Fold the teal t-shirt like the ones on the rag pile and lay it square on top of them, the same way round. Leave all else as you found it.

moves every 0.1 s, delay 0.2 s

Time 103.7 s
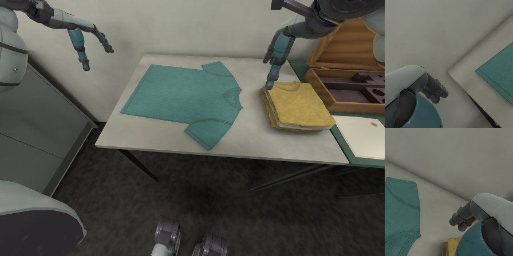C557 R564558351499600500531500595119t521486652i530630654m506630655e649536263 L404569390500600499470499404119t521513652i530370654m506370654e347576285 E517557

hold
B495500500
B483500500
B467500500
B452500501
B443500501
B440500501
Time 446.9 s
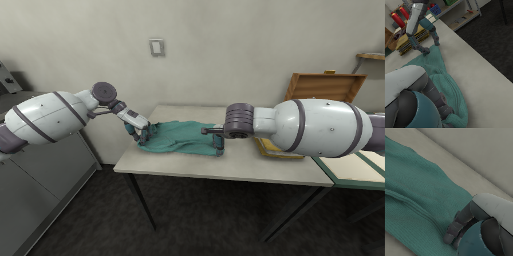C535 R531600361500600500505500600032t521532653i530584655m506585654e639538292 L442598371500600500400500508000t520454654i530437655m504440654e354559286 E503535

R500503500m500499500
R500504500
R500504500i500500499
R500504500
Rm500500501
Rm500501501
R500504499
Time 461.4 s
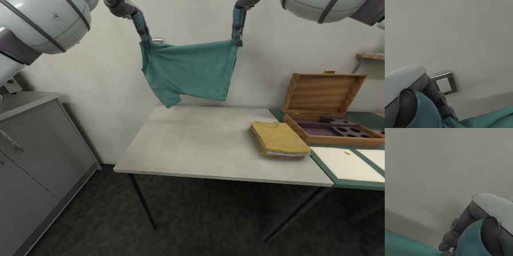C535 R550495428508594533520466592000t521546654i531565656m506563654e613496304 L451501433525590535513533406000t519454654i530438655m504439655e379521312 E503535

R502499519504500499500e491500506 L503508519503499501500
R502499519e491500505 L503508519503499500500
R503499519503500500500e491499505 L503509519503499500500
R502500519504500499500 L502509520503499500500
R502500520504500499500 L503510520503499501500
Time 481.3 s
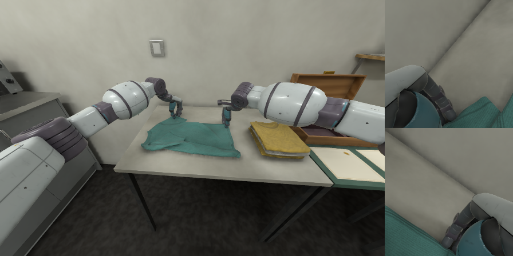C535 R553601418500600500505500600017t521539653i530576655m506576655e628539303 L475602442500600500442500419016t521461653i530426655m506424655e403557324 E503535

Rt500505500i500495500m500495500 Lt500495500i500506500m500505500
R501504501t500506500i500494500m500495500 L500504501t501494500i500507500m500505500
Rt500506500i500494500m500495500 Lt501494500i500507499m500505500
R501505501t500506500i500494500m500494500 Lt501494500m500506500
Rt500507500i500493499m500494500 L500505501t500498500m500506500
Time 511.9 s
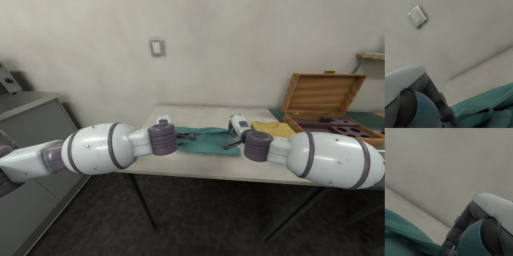C535 R554596391503579562504438578000t521551651i528569654m506565653e650554276 L471594380487588545524547415000t516451653i527438655m506436654e372565303 E503535

Rt500479502i502515501m500514501 Lt505520501i502479500m500484500
Rt500489501i500508501m500507501 Lt501512501i501489500m500493501
Rt500497500i500502500 Lt500504500i500497499
hold
Ri500499500 Lt500499500m500501500
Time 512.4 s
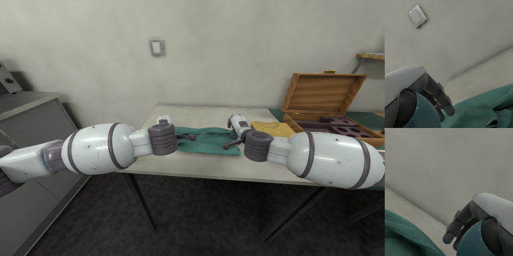C535 R554596391503579562504438578032t521532653i530584655m506584654e650554276 L471594380487588545524547415033t522469653i530416655m506416654e372565303 E503535

Rm500499500
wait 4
R500499499499500499500 L500500498
R500497497498500499500 L500499496500501500500
R499495495498500500500 L500498493499501500500
R500493494498500500500 L500497492499501500500
R500493495498500500500 L500496491499501499500
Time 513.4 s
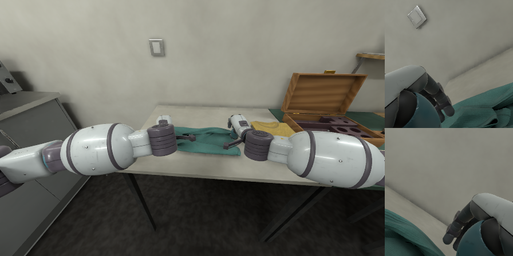C535 R554595391503580560504439580031t521532653i530583655m506583655e650553276 L471594379487588545523547415031t522468653i530417654m506417655e372565303 E503535

R500493495497500500500 L499495491499501499500
R500493496497500500500 L499494492498502500500
R500491497497500500500 L499494492498502500500
R501491499495500501500 L498493494497503500500
R501491500493500501500 L497492495496506500500e488488493
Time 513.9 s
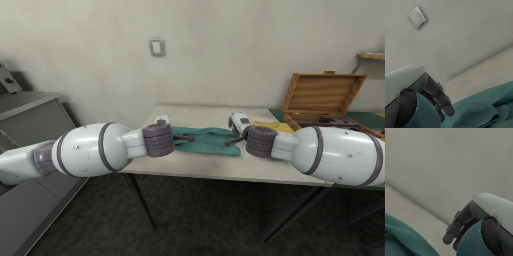C535 R554592388503582557503443582031t521532653i530583655m506583655e651551275 L471592375489589544521545413031t522468653i530417654m506417655e370565301 E503535

R501490501491500500500 L496489496494509499500
R500489501489500500500e498481506 L495487496493510499500
R500490501489500500500 L494486497493510499500
R500490502489500500500 L493486498493510499500
R501491503490500500500 L493486498493510499500
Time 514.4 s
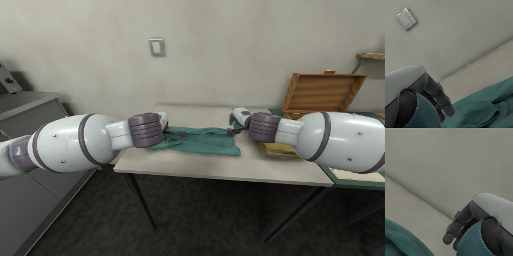C535 R554587388502589545504455589030t521532653i530583655m506583655e651545277 L469587372494593537510537408031t522468653i530417654m506417655e364559298 E503535

R501490503490500501500 L492485500494509499500
R501491502490500501500 L492485500494509499500
R501491502491500500500 L492485501494508499500
R500492503492500500500 L493486501495508499500
R500493503493500500500e497489505 L493487502496507500500
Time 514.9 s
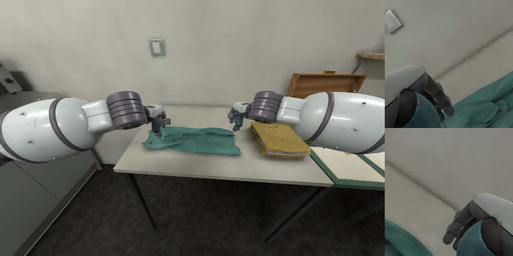C535 R554583388501596529504471596030t521532653i530583655m506583655e649538280 L466580371500597526495526404031t522468653i530417654m506417655e357553291 E503535

R500495502495500500500 L495491502497505500500e493490494
hold
hold
hold
hold
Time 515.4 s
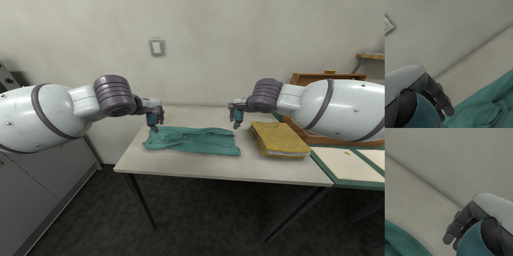C535 R554580388501598520504480598030t521532653i530583655m506583655e647534282 L464575372503598521487521403031t522468653i530417654m506417655e353548288 E503535

R500500502499496500500t500501500i500498500m500498500 L498500503499504500500t500501500i500498500m500498499
R499500503498491500500t500504500i500495500m500495500 L495500506498507501500m500498499
R499500505498488500500i500495500m500495500 L493500508498510501500m500498500
R499501505498487500500t500504500i500496500 L494500508498511500500
R499502505498486500500t500503500 L493499509498512500500
R499502505498486500500t500501500i500498500m500499500 L493499510498513501500
